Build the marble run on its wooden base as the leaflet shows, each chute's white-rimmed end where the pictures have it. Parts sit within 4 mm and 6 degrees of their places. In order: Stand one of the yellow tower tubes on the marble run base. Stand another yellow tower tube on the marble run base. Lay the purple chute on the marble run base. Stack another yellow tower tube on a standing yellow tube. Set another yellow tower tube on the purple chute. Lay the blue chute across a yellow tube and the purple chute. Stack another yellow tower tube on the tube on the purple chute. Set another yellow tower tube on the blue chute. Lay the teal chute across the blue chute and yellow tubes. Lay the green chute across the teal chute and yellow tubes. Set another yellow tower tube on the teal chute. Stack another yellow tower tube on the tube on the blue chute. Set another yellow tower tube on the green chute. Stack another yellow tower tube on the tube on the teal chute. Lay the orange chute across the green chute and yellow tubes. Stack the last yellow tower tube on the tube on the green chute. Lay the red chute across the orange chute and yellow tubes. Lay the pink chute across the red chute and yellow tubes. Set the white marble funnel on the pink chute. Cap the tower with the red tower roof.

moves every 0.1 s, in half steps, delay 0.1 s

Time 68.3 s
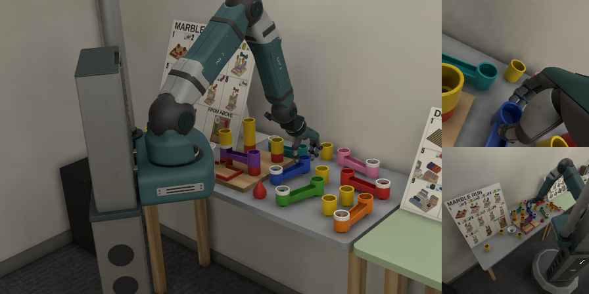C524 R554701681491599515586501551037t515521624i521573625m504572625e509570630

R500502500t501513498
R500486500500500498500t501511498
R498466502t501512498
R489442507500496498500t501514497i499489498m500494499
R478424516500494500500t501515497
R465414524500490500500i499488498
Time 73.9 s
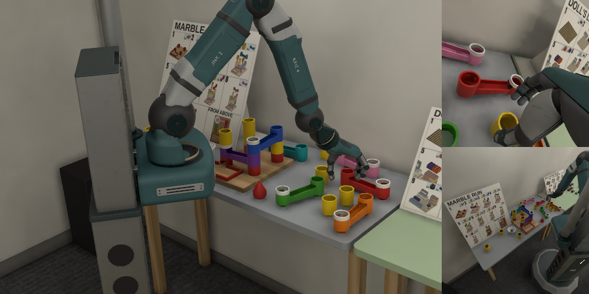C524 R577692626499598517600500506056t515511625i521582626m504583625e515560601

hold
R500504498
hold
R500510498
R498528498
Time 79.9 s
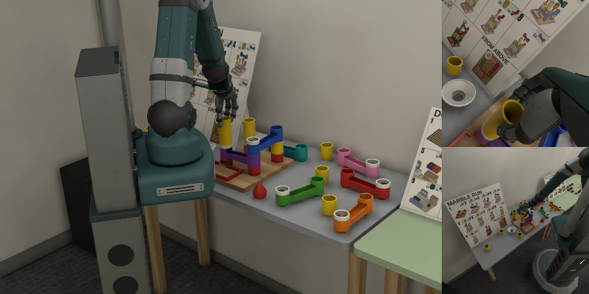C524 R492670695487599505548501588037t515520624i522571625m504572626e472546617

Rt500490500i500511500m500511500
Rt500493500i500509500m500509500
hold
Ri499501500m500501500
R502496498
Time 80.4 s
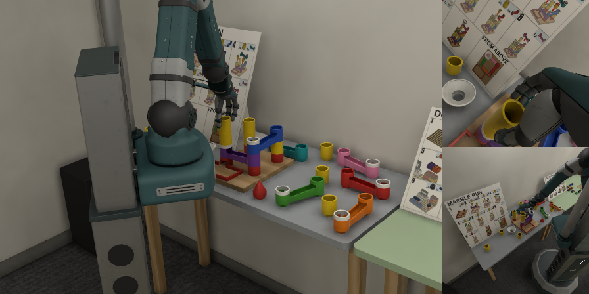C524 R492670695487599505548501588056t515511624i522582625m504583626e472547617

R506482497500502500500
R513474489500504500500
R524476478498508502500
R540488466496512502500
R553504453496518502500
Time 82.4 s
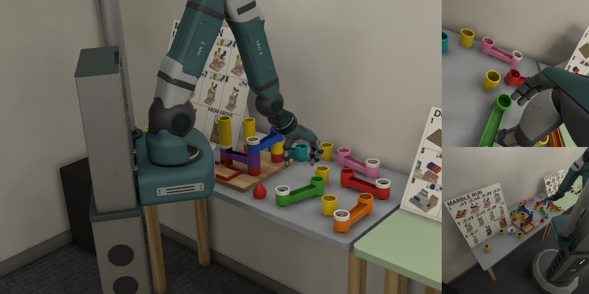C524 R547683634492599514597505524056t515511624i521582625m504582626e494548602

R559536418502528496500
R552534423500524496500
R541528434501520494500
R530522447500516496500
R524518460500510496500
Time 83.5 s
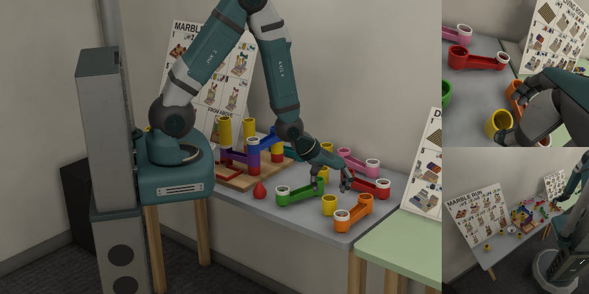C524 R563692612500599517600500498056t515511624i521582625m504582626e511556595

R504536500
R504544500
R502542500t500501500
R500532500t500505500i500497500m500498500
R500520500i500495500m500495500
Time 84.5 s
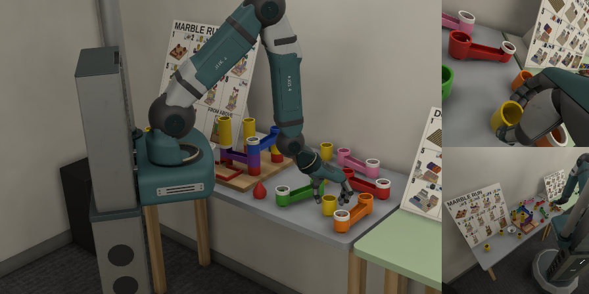C524 R563702612500599517600500498045t515517624i521577625m504577626e521564597

Rt500504500i500495500m500495500
Rt500499500i500499500m500499500
Rt500504499i500497499m500499499
R500502500t500510498i500494499m500498499
R498488504t501514497i500492498m500496498
R495470510500498500500t501512498
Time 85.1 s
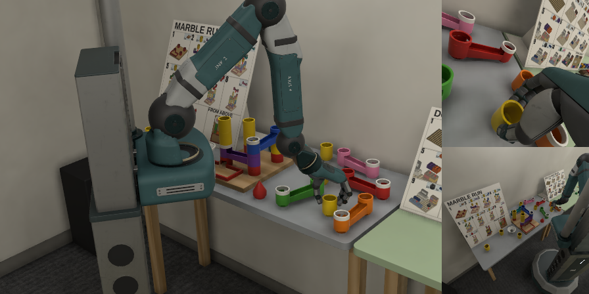C524 R563702612500599517600500498037t515520624i521572625m504571625e521564597

R486456523500494500500t501513498i500491498m501495499
R476452538500488502500
R464452558500482502500
R452454573500476502500
R445456579498474504500
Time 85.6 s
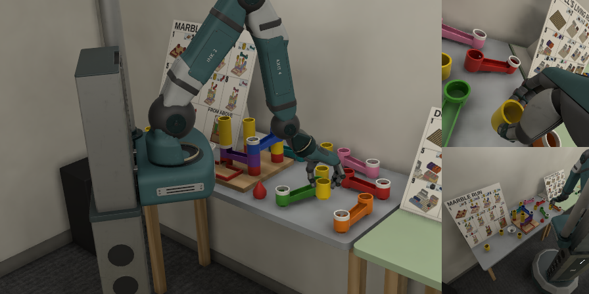C524 R558691619498599517600501506035t515521624i521571625m504571625e508555599

R441458580500472504500
R441460582500472502500
R439460584500472502500
R439460584500472502500
R437458582500470502500
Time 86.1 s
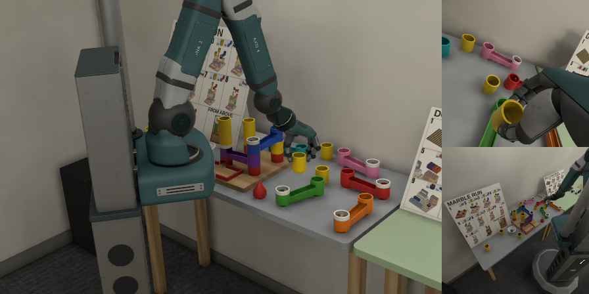C524 R543678639493599514595503531035t515521624i522571625m504571625e490546602

R435458582502470500500
R433458581502472500500
R433462579502472500500t502513498
R433464577504472498500
R440466570504476498500
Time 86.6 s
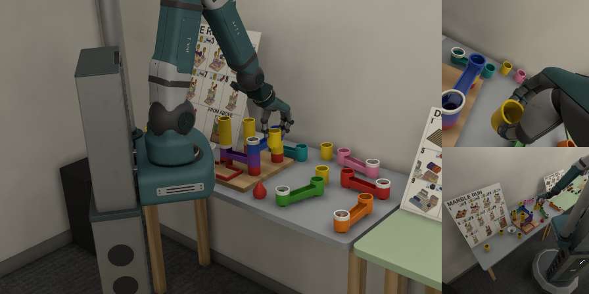C524 R527667658490599511584502554035t515521624i522571625m504571625e476542599

R447472559502480500500
R457492550502484500500
R466512541502488500500
R479526528502492500500
R487530513
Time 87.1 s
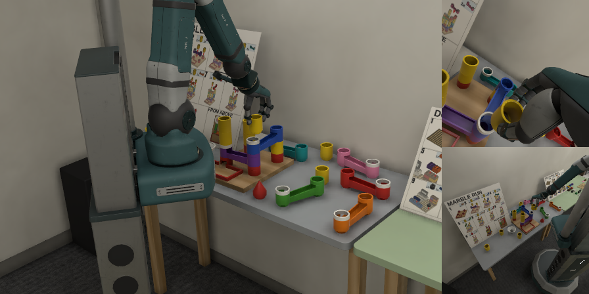C524 R515662672489599511573500568035t516521624i522571625m504571625e471541599

R494520503
hold
hold
R498510504500498500500
R499516508498496500500
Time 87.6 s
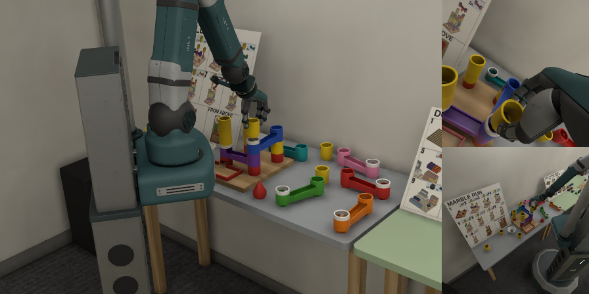C524 R514665673489599512572500569035t516521624i522571625m504571625e473542603

R499520506
R500520502
R500520500
R500518502t501510498i499494499m500497499
R500514502t500503500i500498500m500499500
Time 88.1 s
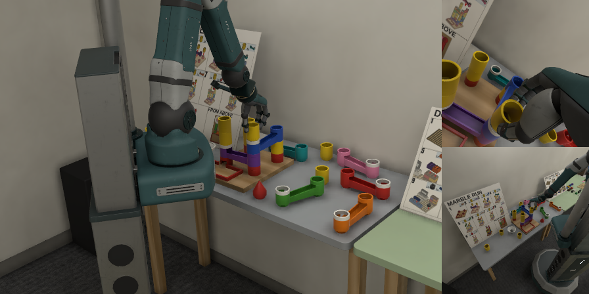C524 R514669675488599511571501570035t516521624i522571625m504570625e476543607

Rt500499500i500501500m500501500
Rt500497500i500503500m500503500
Rt500495500i500505500m500505500
Rt500490500i500511500m500512500
Rt500493500i500508500m500509500
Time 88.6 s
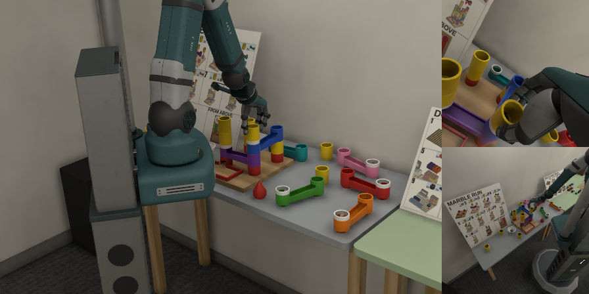C524 R514670675488599511571501570043t516517625i521576625m504574625e477544608

hold
hold
R502488502
R503472506
R506466517
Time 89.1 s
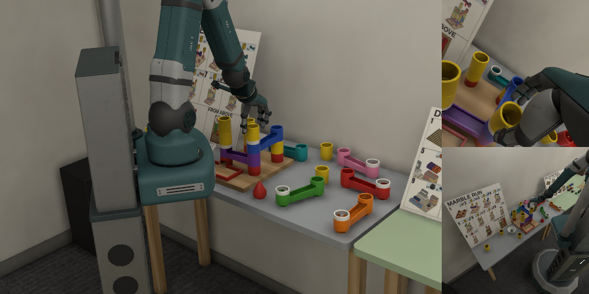C524 R514668675488599511571501570056t516511625i521582625m504582625e476544607

R511470531500498500500
R517486552500496502500
R521500569500496502500
R528516579500496502500
R531528584500496500500
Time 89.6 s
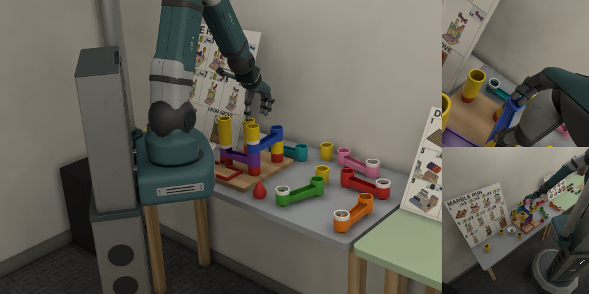C524 R518663688487599510569502572056t516511625i521582625m504582625e476544609

R533544586
R535558584502498500500
R536566580
R534570576504498498500
R533570566
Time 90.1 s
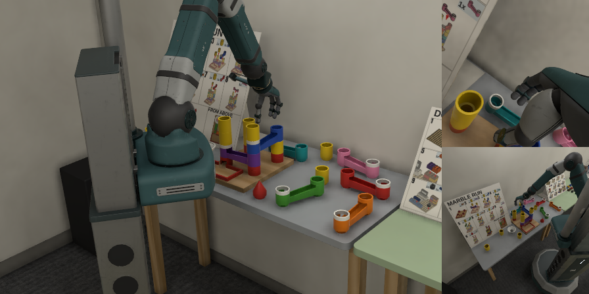C524 R527676710486599509568503574056t516511625i521582625m504582625e487556629

R530566556
R525558545
R520548538504500498500
R515536528
R510526519
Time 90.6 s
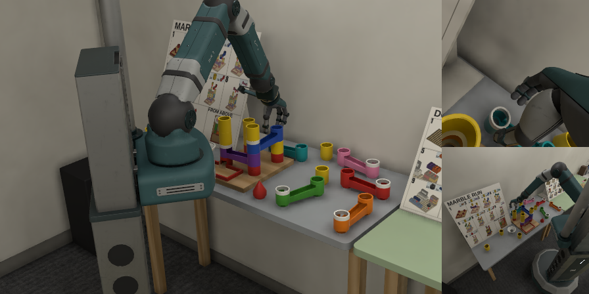C524 R533690723487599511567501574056t516511625i521582625m504582625e494571643

hold
R502506502
hold
hold
R498520498
R496536498
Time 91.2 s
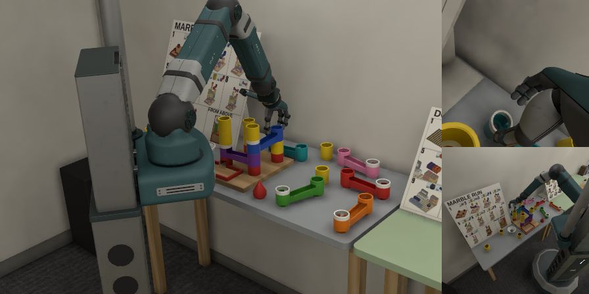C524 R534692725487599511567500574056t516511625i521582625m504582625e496575645

R496542500
R498540500t500504500i500496500m500496500
R500530500t500508500m500498500
R500520500t500506500i500496500m500496500
R500512500i500496500m500496500
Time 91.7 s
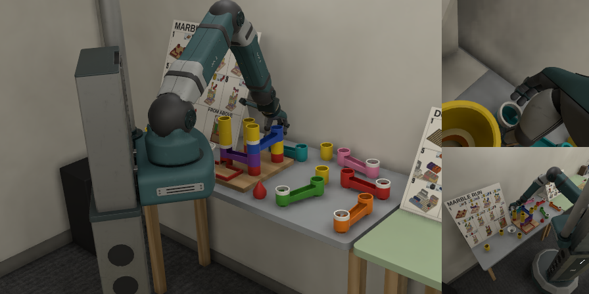C524 R533701725487599511567500574051t516514625i521580625m504580625e497580648

Rt500510498i499492499m500495499
R500506500t499504500i500496500m500496500
Rt499503500i500496500m500495500
Rt500497501i500501501
Rt500501500i500499500m500499500
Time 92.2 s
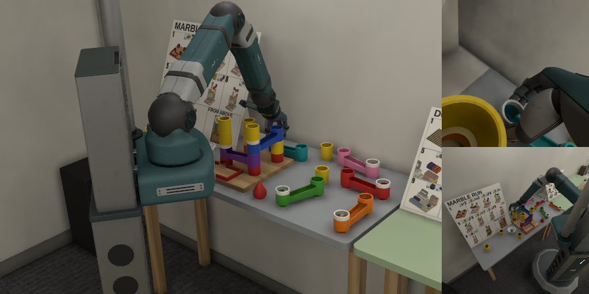C524 R533702725487599512567500574038t515521624i521574625m504575625e497581649

Rt501515497i500492499m500497499
Rt502527493i499484496m500494498
R500502498t502521495i499488497m500494498
R500486500i499487497m500492498
R502468502t501516496i500488497m500493498
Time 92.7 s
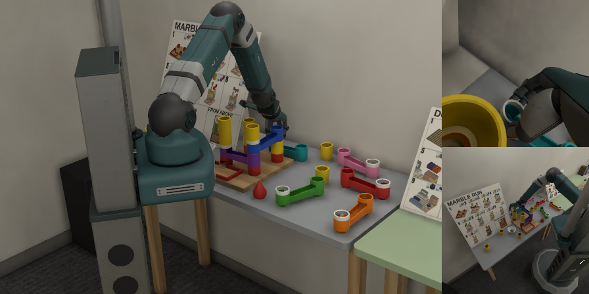C524 R533702725487599511567500574034t515524624i521572625m504574625e497581649

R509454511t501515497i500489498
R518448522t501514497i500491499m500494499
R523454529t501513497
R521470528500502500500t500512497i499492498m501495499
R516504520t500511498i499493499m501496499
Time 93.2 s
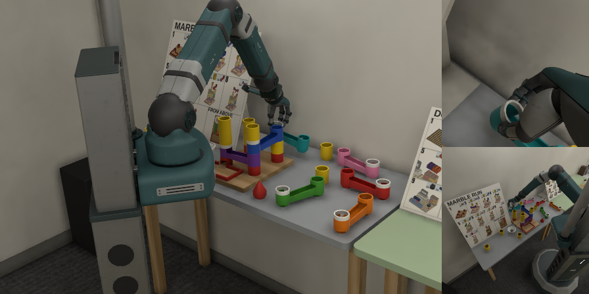C524 R537689730487599511567500574034t515523624i522572626m503573626e496576646

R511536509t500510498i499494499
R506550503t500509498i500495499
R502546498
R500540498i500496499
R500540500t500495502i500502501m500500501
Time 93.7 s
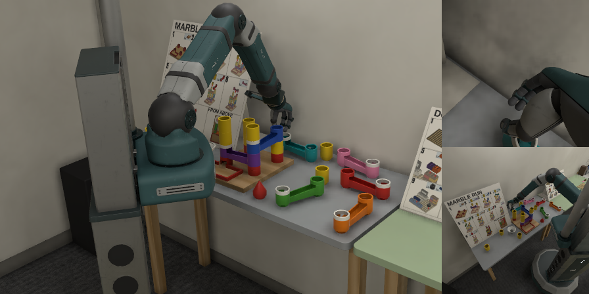C524 R539697732487599512568500573024t515530623i521567624m504570625e498582649

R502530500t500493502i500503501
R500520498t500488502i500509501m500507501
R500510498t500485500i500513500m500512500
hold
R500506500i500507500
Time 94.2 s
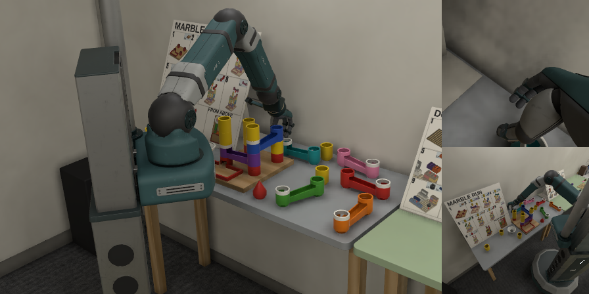C524 R539702732487599512568500573046t515517625i521578626m504578626e499586651

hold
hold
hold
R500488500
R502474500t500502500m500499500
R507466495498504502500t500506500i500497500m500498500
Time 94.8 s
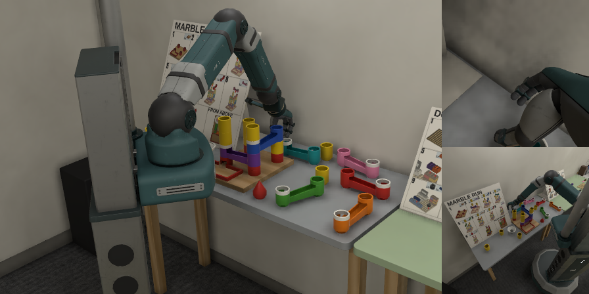C524 R539702732487599512568500573056t515511624i521582626m504582626e499585651

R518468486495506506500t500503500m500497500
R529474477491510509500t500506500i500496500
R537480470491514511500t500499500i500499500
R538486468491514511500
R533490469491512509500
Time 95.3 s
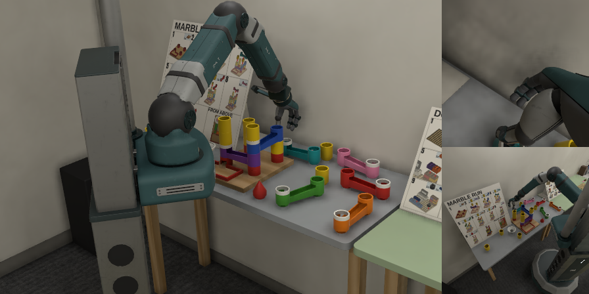C524 R544693728483598508573508568047t515517624i521579626m504579626e500580647

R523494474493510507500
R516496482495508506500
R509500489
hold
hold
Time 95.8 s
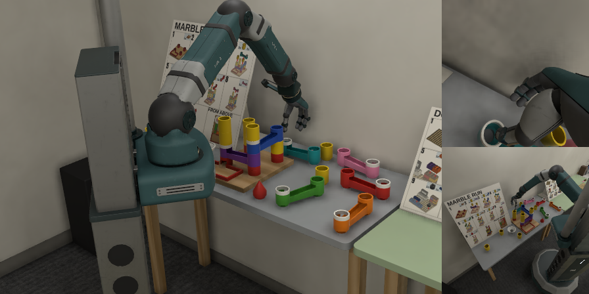C524 R549691722477597504578515561050t515514624i521579626m504579626e503579644

hold
R508502483500502500500
R514502463500506500500
R517502450500508500500
R516504445500508500500
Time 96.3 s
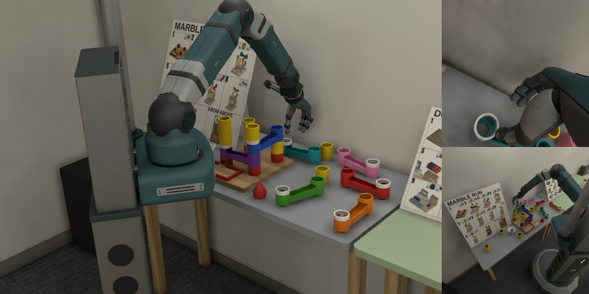C524 R551691718477597505579515560050t515514624i521579626m504579626e504577642

R515506453500508500500
R512504465
R508504481
hold
hold
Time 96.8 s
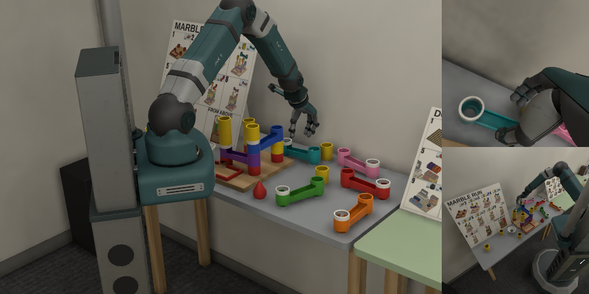C524 R555691708478597506582515555050t515514624i521579626m504579626e505574638

hold
R500520500
R498538500
R498554500
R500560500
R500558498
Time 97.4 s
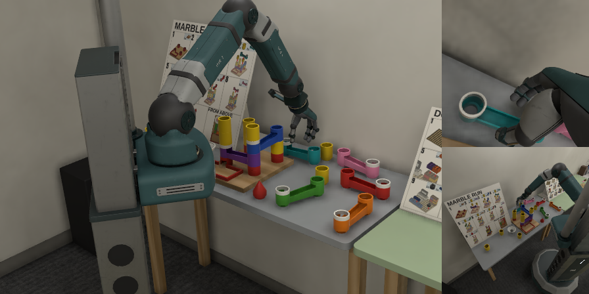C524 R554697708478597506582515556050t515514624i521579626m504579626e507577640

R498548498t500505500i500495500m500494500
R498532498
R500518500t500510500i500489500m500489500
R502510500t500511500i500489500
R502508500t500510500i500494500
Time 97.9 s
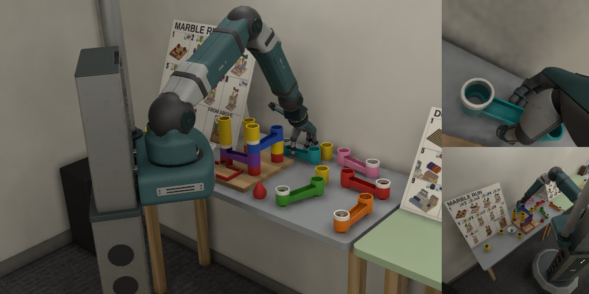C524 R554707708478597506582515556039t515519624i521573626m504573626e509584643

Rt500499500m500499500
R500506500t500504499i500497499m500496499
Rt501510497i500492498m500494498
R500506500t501516496i499490497m500493498
hold
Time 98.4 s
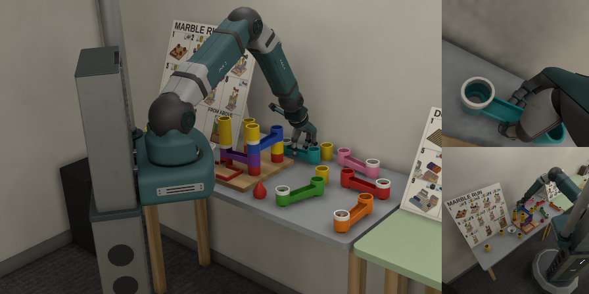C524 R554707708478597506582515556028t515524624i521565625m504568626e509584643

Rt501517496i499490497m500492498
R500502500
R500486500498498500500
R498466504496492500500
R491452509490480497500
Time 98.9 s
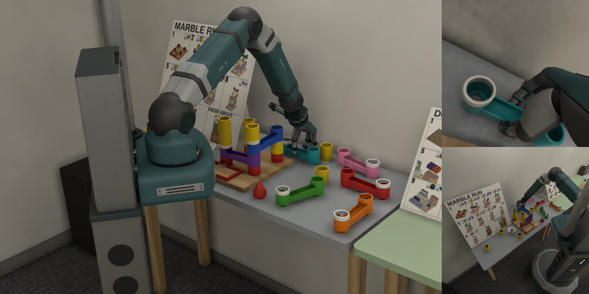C524 R554706708478597505581515556026t515525624i521565625m504567626e509583643

R486448517485466492500
R482448522479454492500
R479448526475446491500
R475442528473440491500
R473438527473436491500
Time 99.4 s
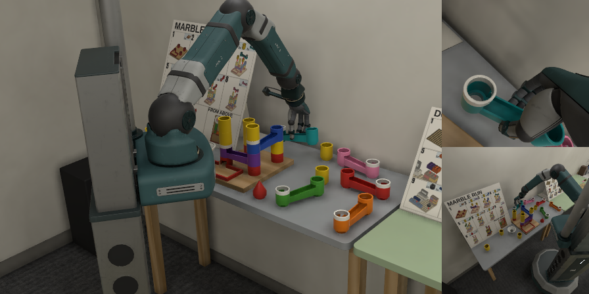C524 R551692712486598484560521577026t515525624i521565625m504567626e504577642

R469432527475436493500
R467432523475436493500
R466438515474434495500
R467450511474434497500
R467460505474434499500
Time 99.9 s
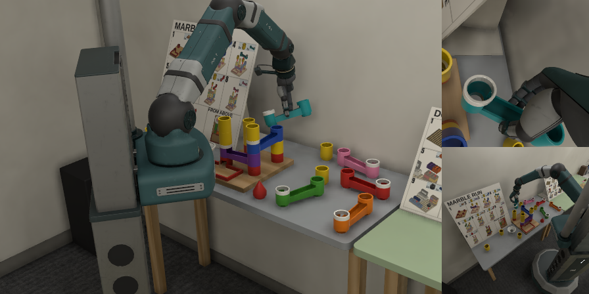C524 R544674716511591460510539592026t515525624i521565625m504567626e498574644

R468470499476434501500
R469480493476436503500
R469486491477436506500
R471492489477434508500
R473496487479434510500
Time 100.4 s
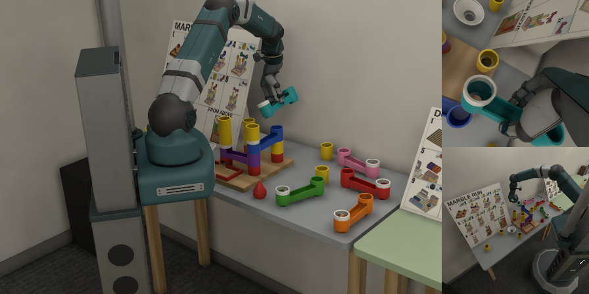C524 R536665716536582456458557571026t515525624i521565625m504567626e494575647

R475498485479434512500
R477500486480436514500
R479502486480436516500
R480504484482436518500
R482504482482436522500
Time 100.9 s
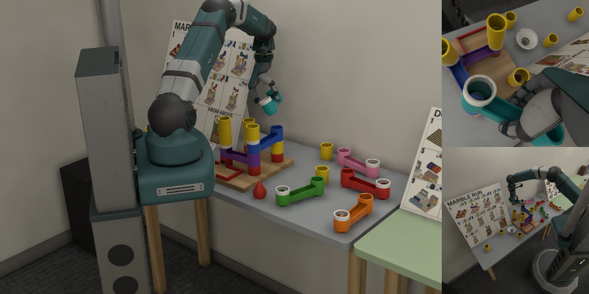C524 R530663712552580468422559521026t515525624i521565625m504567626e492578650

R484500482483436524500
R484498484485438527500
R484498484487440527500
R483500486489446527500
R485502486489452527500
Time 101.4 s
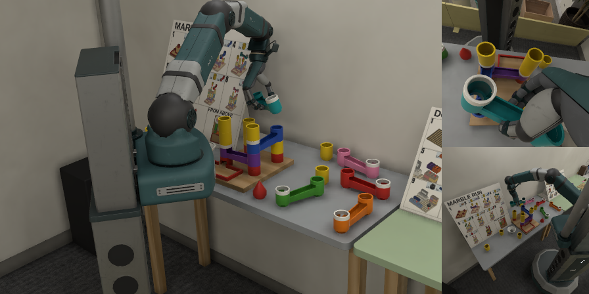C524 R526663709546588486415539465026t515525624i521565625m504567626e491580652

R489512489491460523500
R491524493494470519500
R492530495497482512500
R496530498497490506500
R498520498
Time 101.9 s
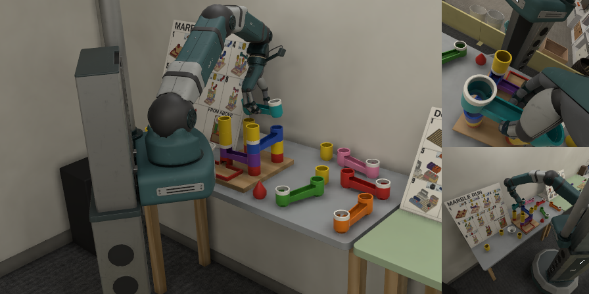C524 R522666706532595493426521436026t515525624i521565625m504567626e491583654

hold
R500504500t500516496m500492497
hold
hold
R500508500500500500500
R498514498
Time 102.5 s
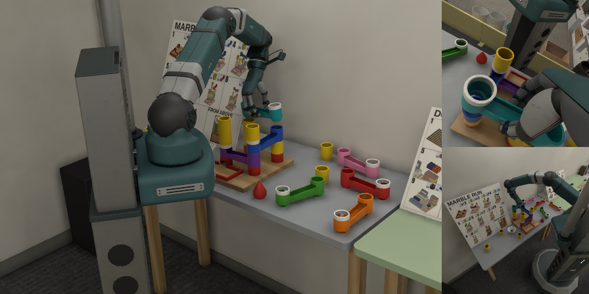C524 R522668706531595493427519435026t515525624i521565625m504567626e491585654

R498518498500498502500
R498518500498498502500
R500518500494500501500
R502516500492502503500
R502512500
